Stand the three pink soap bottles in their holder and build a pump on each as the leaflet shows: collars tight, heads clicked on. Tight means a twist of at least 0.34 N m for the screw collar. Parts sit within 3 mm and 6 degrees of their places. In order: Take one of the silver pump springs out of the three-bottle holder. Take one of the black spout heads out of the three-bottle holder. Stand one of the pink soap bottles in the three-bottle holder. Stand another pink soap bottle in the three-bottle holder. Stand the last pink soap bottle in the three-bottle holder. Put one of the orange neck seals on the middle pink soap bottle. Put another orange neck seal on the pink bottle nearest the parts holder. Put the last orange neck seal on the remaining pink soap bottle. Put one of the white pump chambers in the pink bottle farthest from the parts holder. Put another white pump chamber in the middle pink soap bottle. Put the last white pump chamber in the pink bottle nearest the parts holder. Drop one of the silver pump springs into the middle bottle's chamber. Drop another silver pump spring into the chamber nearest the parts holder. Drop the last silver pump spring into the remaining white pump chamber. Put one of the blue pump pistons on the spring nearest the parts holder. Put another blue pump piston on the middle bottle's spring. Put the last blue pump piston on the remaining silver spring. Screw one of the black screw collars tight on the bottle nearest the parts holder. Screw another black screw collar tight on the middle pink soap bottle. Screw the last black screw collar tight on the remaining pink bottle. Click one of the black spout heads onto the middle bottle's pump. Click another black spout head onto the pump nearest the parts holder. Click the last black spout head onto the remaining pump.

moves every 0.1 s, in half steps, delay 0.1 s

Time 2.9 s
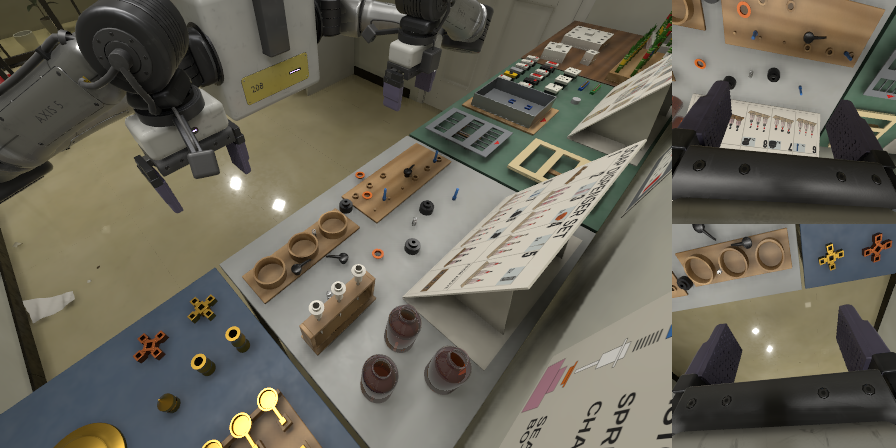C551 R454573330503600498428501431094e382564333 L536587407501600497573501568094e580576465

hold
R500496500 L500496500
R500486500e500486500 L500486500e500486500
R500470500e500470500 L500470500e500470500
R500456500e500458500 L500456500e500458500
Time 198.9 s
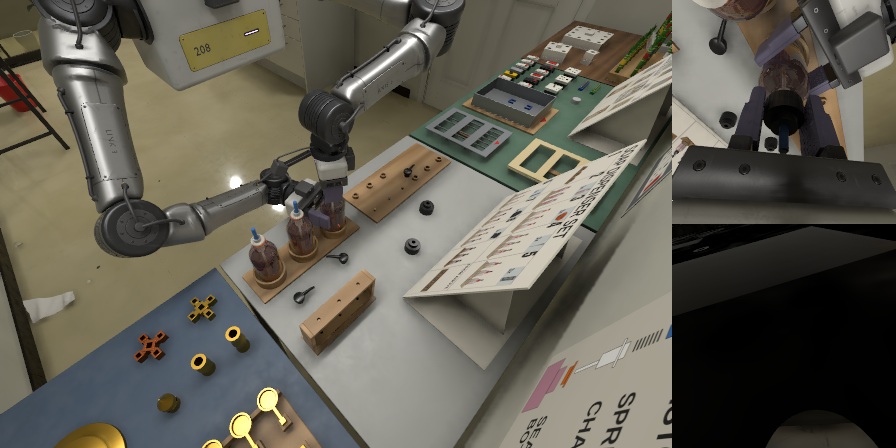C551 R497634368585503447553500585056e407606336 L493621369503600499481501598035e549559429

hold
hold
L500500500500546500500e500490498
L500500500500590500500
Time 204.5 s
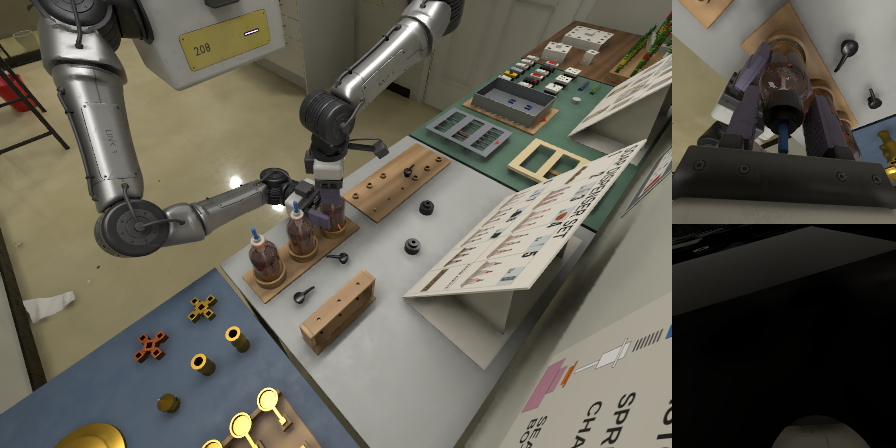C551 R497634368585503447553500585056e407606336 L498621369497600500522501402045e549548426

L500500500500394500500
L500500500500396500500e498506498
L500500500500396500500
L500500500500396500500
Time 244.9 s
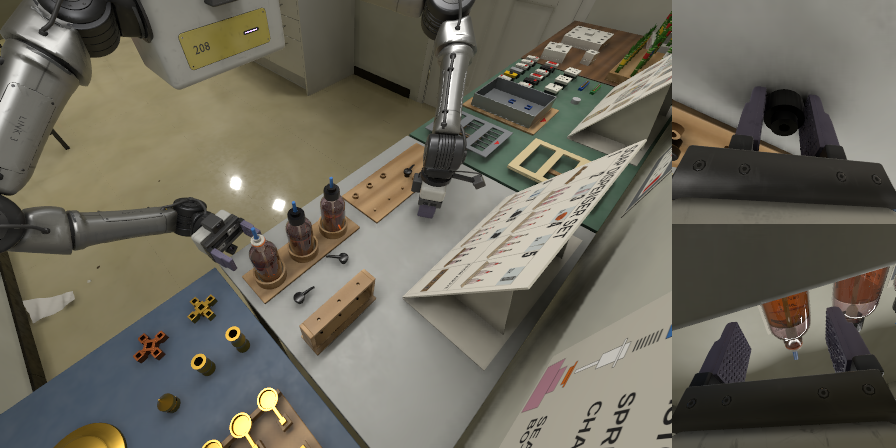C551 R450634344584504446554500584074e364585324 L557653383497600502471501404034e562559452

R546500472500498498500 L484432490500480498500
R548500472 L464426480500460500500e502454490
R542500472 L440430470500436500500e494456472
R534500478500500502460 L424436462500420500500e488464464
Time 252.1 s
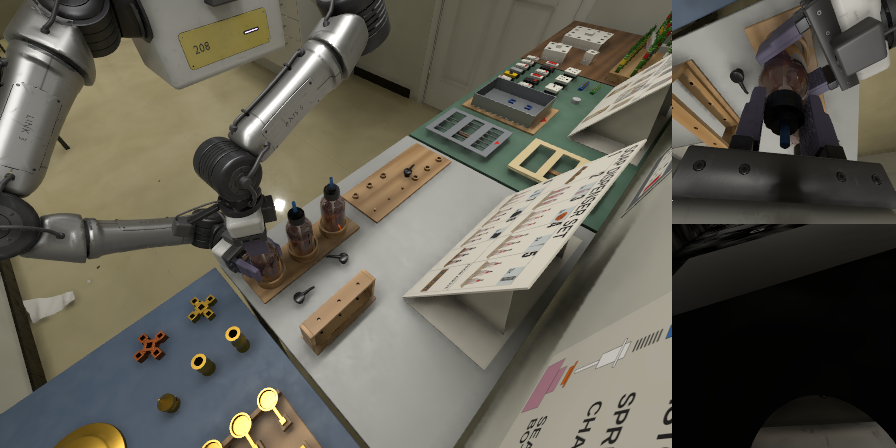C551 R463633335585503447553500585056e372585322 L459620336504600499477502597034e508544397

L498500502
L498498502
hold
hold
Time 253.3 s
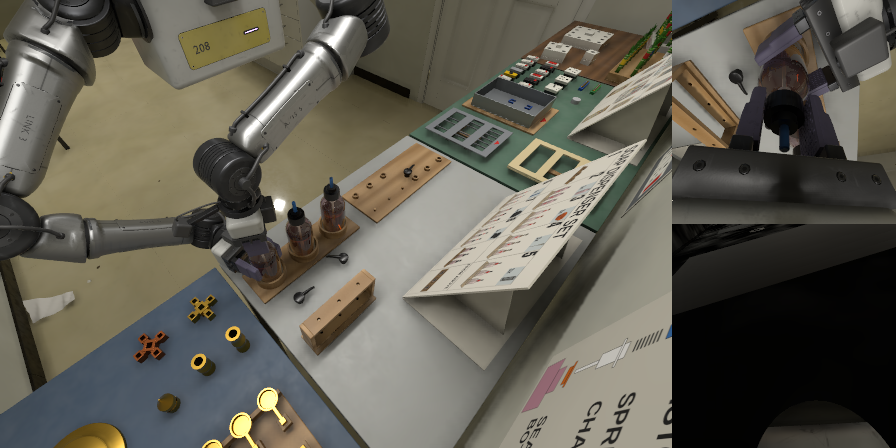C551 R462633336585502447553500585056e371585322 L458621336504600499477502597034e508545396

hold
hold
L500500500500508502500
L500500500500546502500
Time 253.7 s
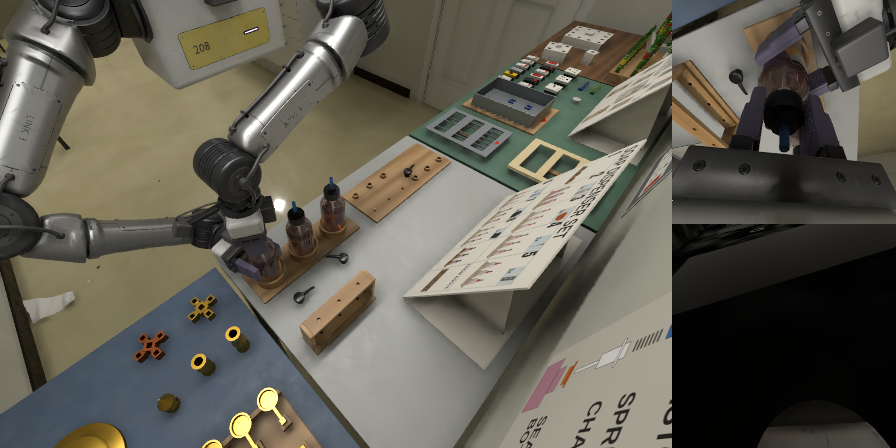C551 R462633335585502447553500585056e371585322 L458621336504600499479502598034e508545397

L498500500500586502500
L498500500500606500500e502504502
L500500500500610500500
L500500500500612500500
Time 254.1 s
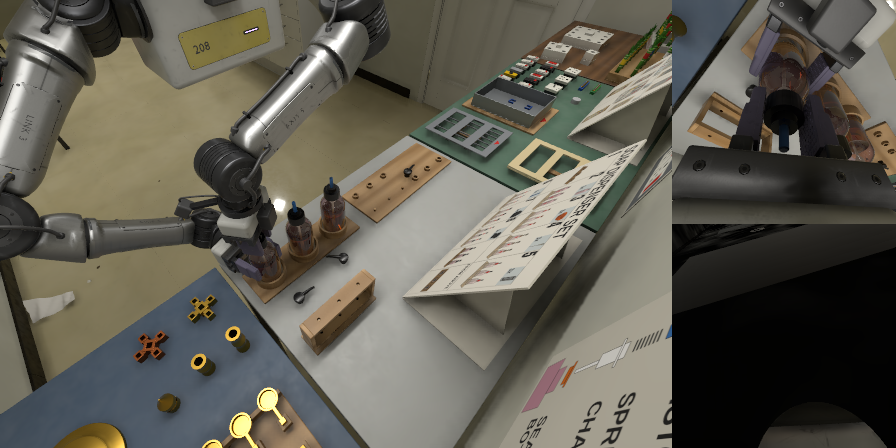C551 R462633336585502447553500585056e372584322 L459621338502600497548501588034e508546397

L500500500500612502500e506510502
L500500500500612502500
L498500500500610502500e500500500
L498500500498610500500
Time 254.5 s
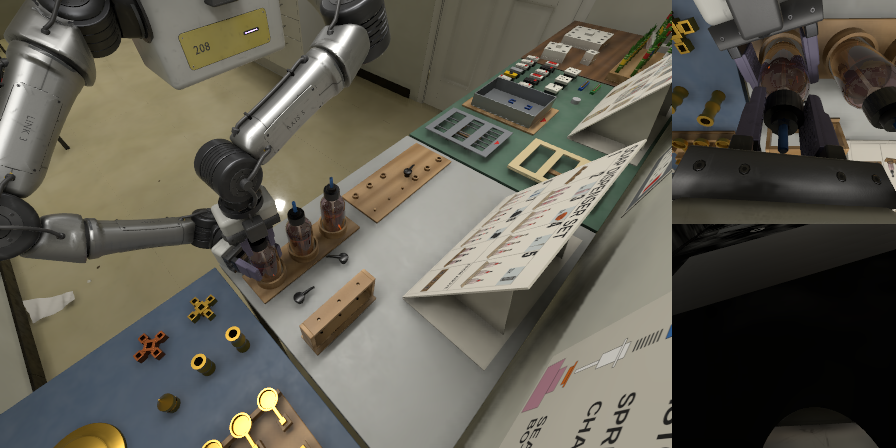C551 R462633336585502447553501585056e372585322 L460621339500600497594501535034e509548397

L498500500498612500500
L500500500500612502500
L500500500500610502500e504502502
L500500500500610502500
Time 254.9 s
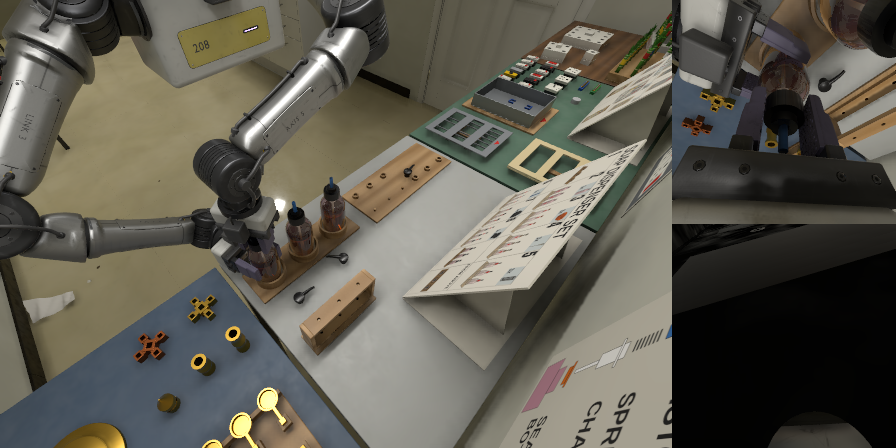C551 R462633336585502447553501585056e372585322 L462621338498600498584501446034e509549397

L500500500500612502500
L500500500500612502500e502504500
L500500500500612500500
L498500500498612500500
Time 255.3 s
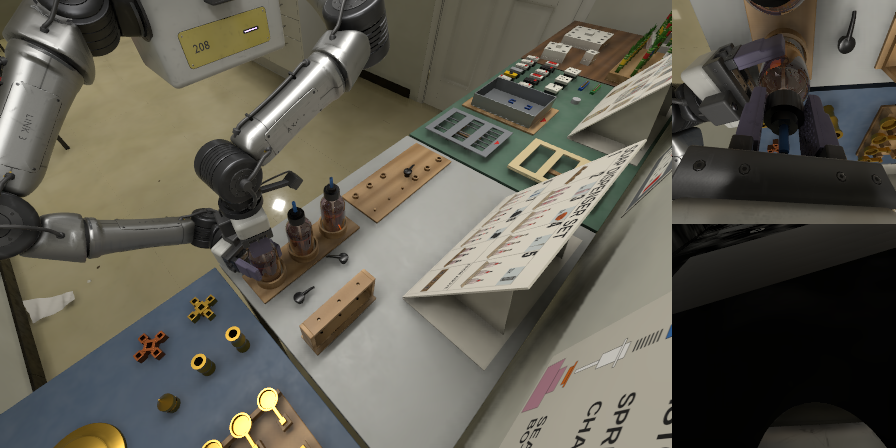C551 R462633336585502447553500585056e372585322 L463621336497600501518501402034e509550397

L500500500500610500500e500500500
L500500500500610500500
L500500500500612500500
L500500500500612500500
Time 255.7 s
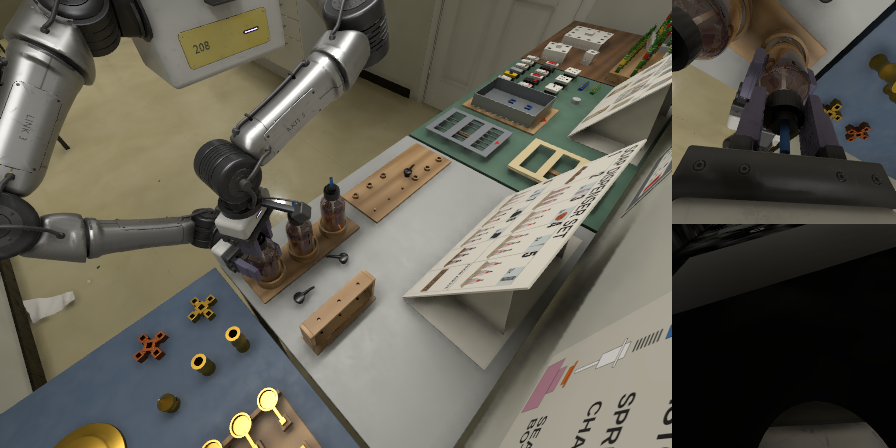C551 R462633335585502447553500585056e372585322 L462621335498600502449501414034e510551398

L500500502500612500500e502500500
L500500500500612500500
L500500500500610500500
L500500500500600500500e500498500
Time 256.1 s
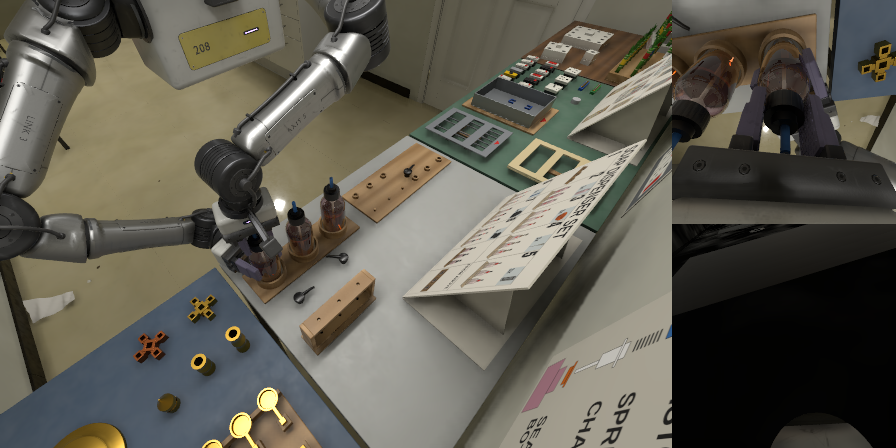C551 R462633336585502447553500585056e371585322 L460621334501600503401501488034e510552398

L500500500500586500500
L500498500500552500500
hold
hold
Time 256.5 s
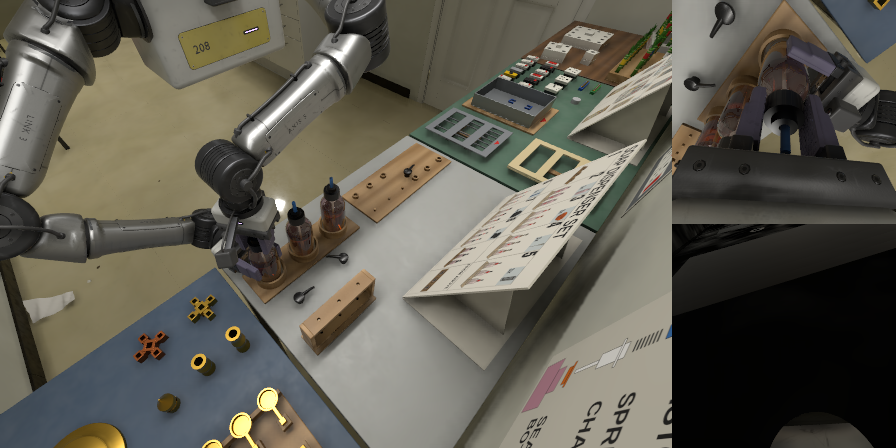C551 R462633336585502447553500585056e372585322 L460621334502600502404501529034e510551398

L500500500500500500500
L500500500500500500514
L500500500500500500511
hold
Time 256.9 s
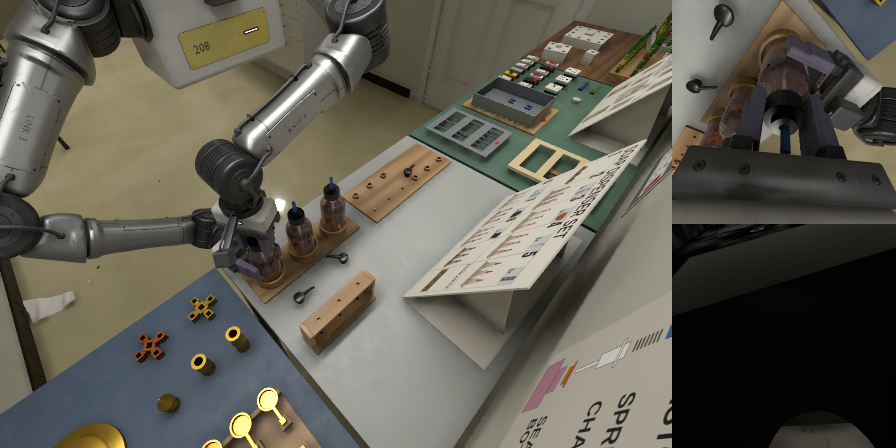C551 R462633336585502447553500585056e372585322 L460621335502600502404501529034e510551398

hold
hold
hold
L500498500500494500500
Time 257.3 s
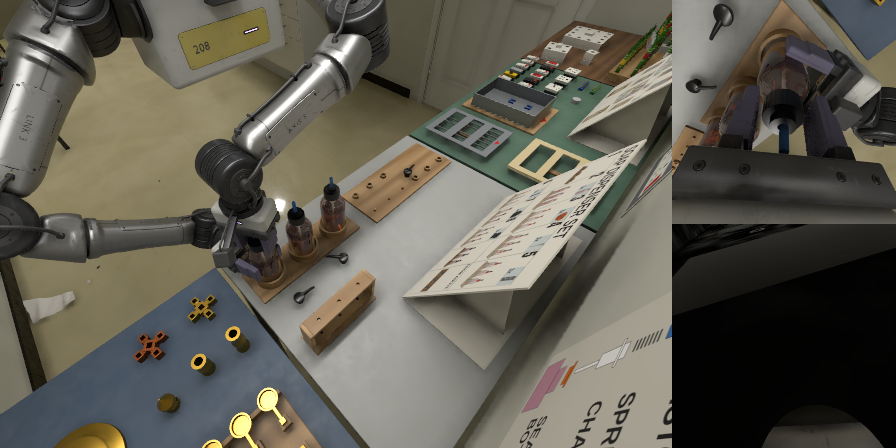C551 R462633336585502447553500585056e372585322 L460621335502600502404501529045e510551398

L500500500500458500500
L500500500500418500500e498498498
L500500500500398500500
L500500498500396500500e496494498
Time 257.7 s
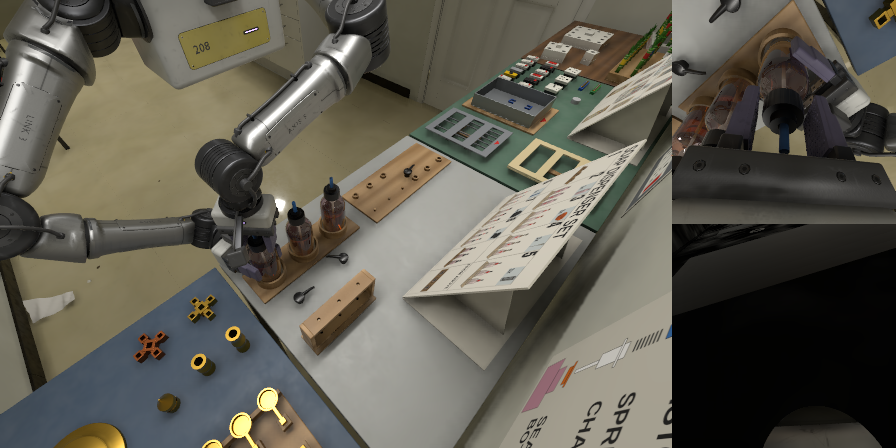C551 R462634336585502447553500585056e371585322 L461621334501600503402501480045e510551398

L500500500500394500500
L500500500500394500500
L500500500500396500500e500498500
L500500500500396500500
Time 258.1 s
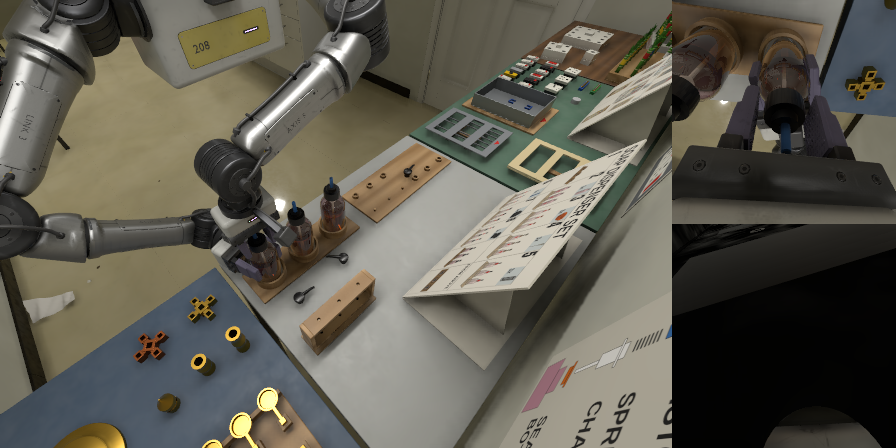C551 R462633335585502447553500585056e372585322 L462621335499600503437501423045e510551398

L500500500500394500500e498498498
L500500500500394502500
L500500500500396500500e498492500
L500500500500396500500
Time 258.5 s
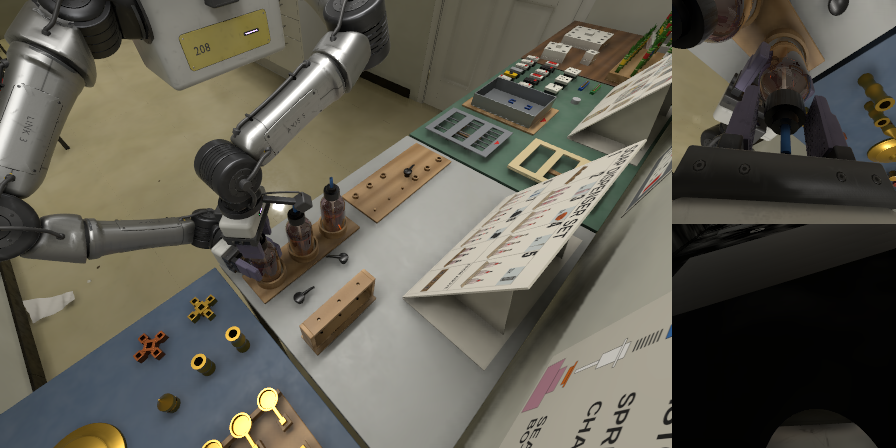C551 R462633336585502447553500585056e371585322 L463621337497600500518501402045e510550397

L500500500500394500500
L500502500500394502500e502500500
L500500500500396500500
L500498500500396500500e498496498
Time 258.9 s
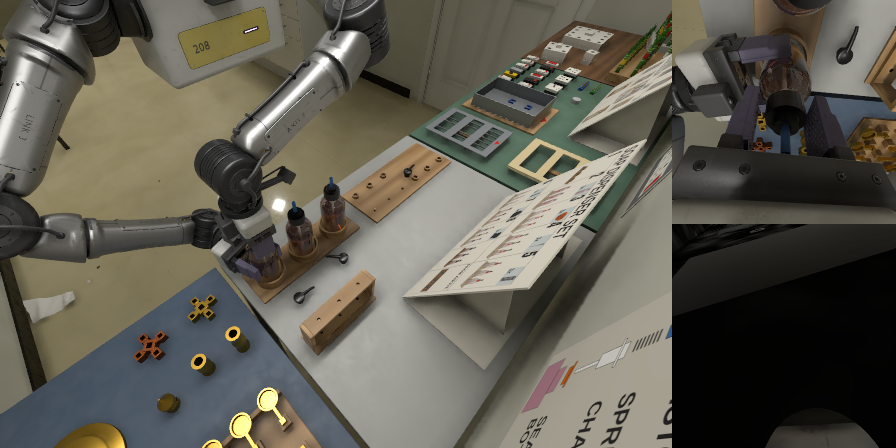C551 R462634335585502447553500585056e371585322 L462622338497600498582501443045e509550397

L498498500500394500500
L500500500500394500500e498490500
L500500500500396502500
L500500498500396500500
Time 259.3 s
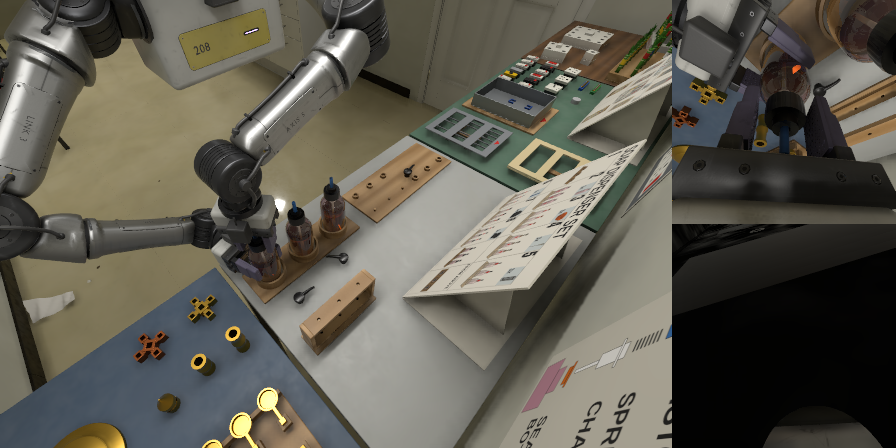C551 R462633335585502447553500585056e372585322 L460621339499600497599501517045e509548397

L500502500500394500500e496494498
L500500500500396500500
L502498500500396500500
L500500500500394500500e500498500
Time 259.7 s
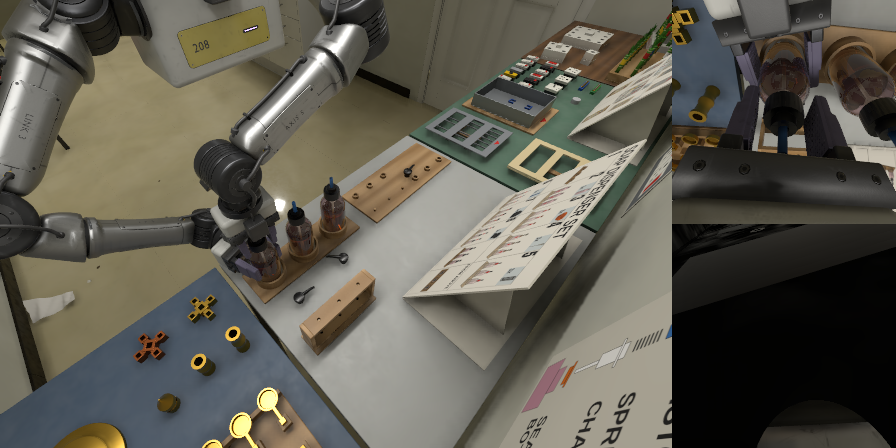C551 R462634335585502447553500585056e372585322 L459621338502600497559501581045e509548397

L500500500500394500500
L500500500500402500500e496488498
L500500500500438500500
hold
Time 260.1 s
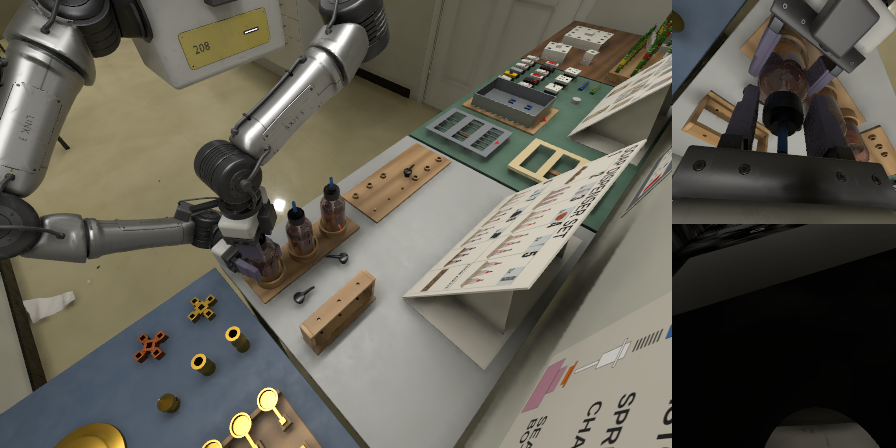C551 R462633336585502447553500585056e372585322 L458621337503600499500501600045e508546397

L500500500
L500500500498500500460
L500500500498500500460
L502500500500500500460
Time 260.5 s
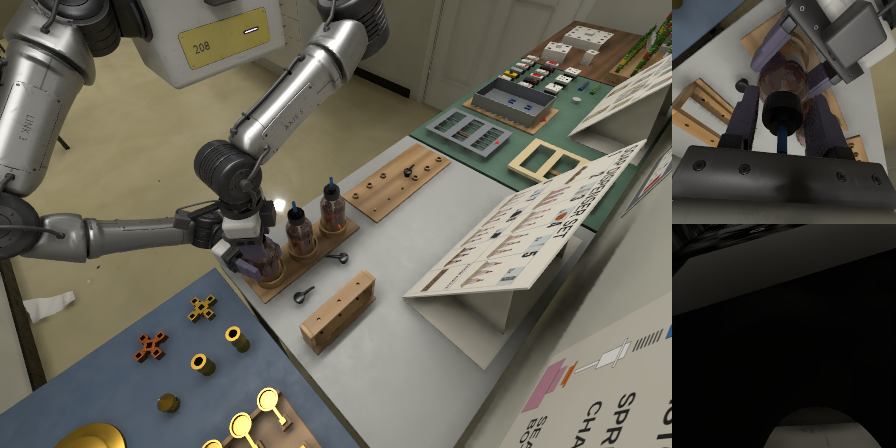C551 R462633336585502447553500585056e372585322 L458622337503600498496502600045e508546397

L500500500500500500460
L500500500500500500465
hold
hold
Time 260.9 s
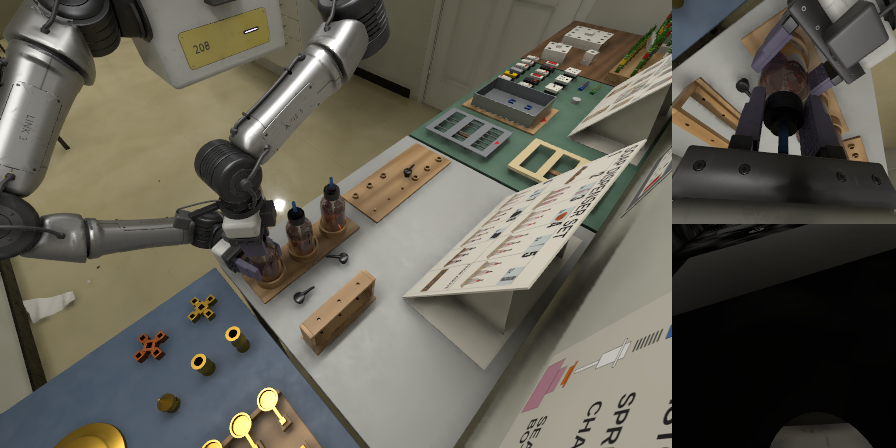C551 R462634336585502447553500585056e372585322 L458622337503600498496502600035e508546397

hold
hold
hold
L500500500500546500500
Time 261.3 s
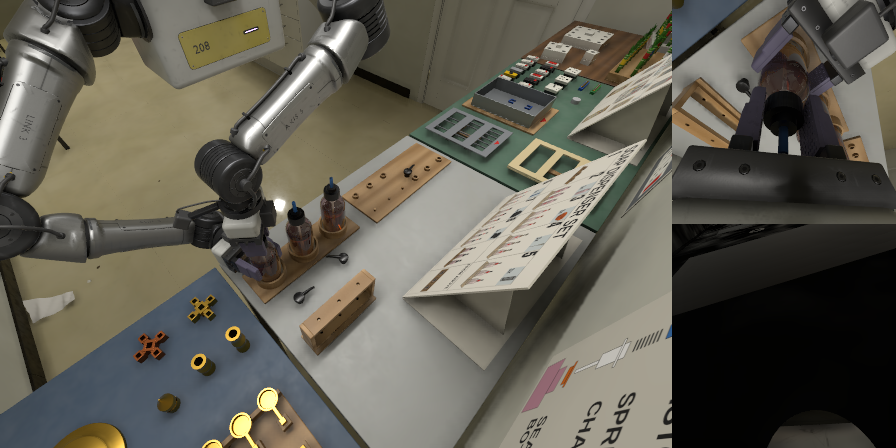C551 R462634336585502447553500585056e372585322 L458622337503600498496502600035e508546397

L500500500502592500500
L500500500502610500500e502508502
L500500500500610500500
L500500500500610500500
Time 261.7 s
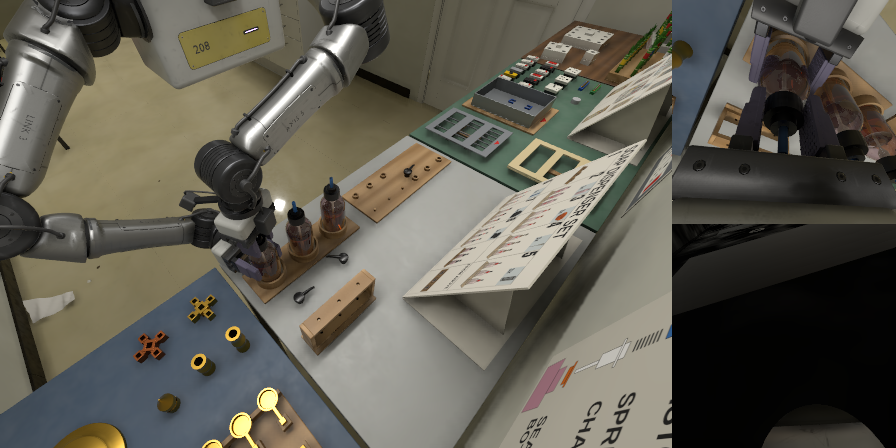C551 R462633336585502447553500585056e372585322 L459622338502600497556502583035e509548397

L500500500500610498500e500504500
L500500500500612498500
L500500500500612500500e500500500
L502500500500612500500
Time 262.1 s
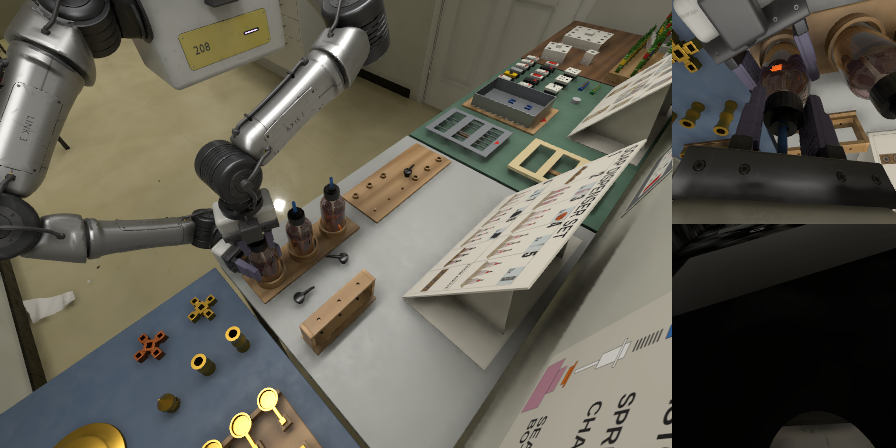C551 R462633335585502447553500585056e371585322 L461622339499600497599501516035e509549397

L500500500500612498500
L500500500500610498500e500504500
L500500500500610500500
L500500498500612500500e500502500
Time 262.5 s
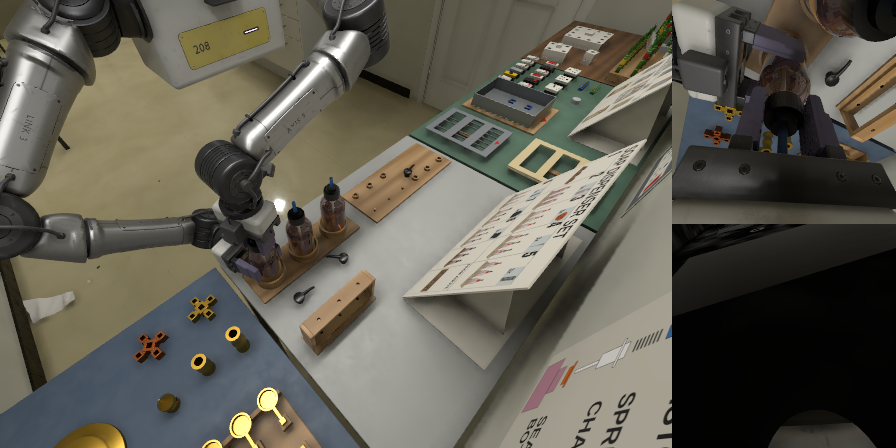C551 R462633336585502447553500585056e371585322 L462622338498600498579501439035e510550397

L498500498500612500500
L498500500498612500500e500496500
L498500500498612500500
L500500500500610500500
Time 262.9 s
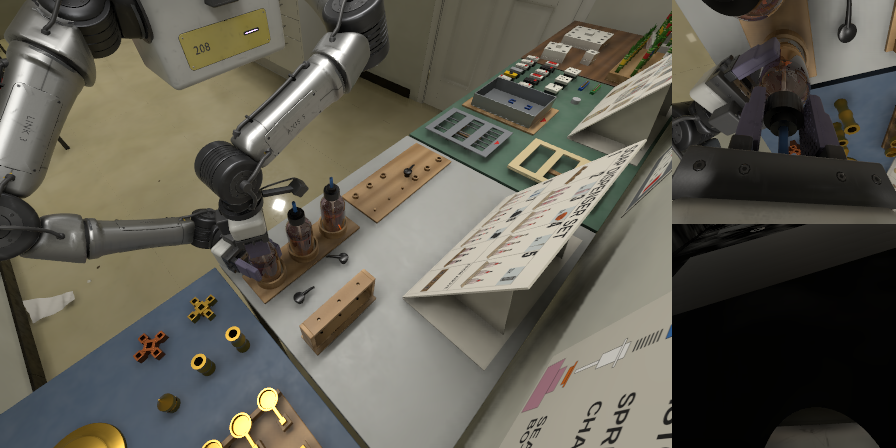C551 R462633336585502447553500585056e372584322 L463622336497600501509501400035e509550397

L500500500500606500500
L498500500500584502500e504500502
L500500500500558502500
L498500500500544502500
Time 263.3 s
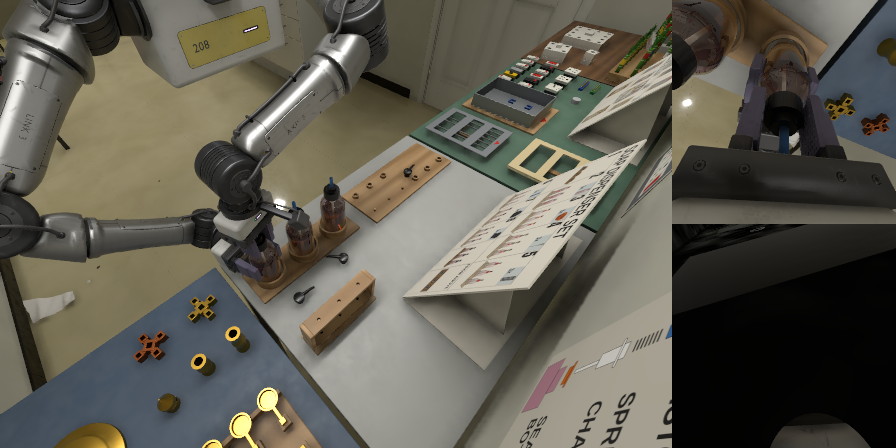C551 R462633336585502447553500585056e371585322 L462622335499600503441502419035e509551397

L498498500498542500500
L498498500498542502500
L500500500500542502500
L500500500500542502500
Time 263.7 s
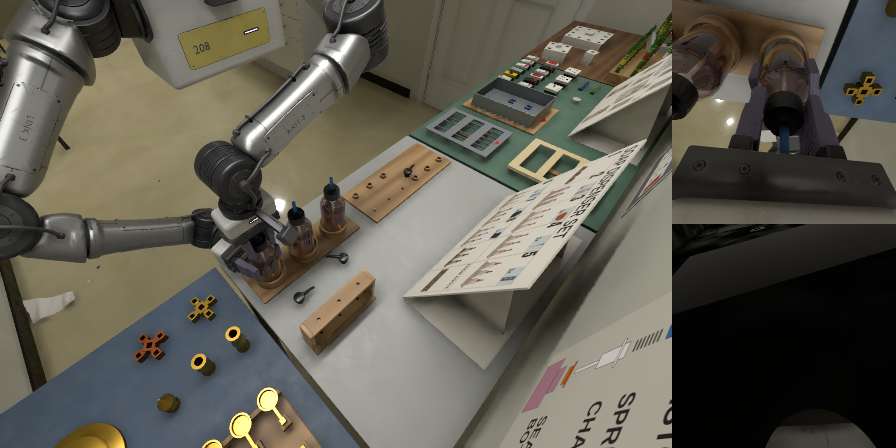C551 R462633336585502447553501585056e371585322 L462622334500600503421502438035e510551398

L498500500500542502500e500494500
L498500500500542502500
L498500500500542502500
L500500502500532502500
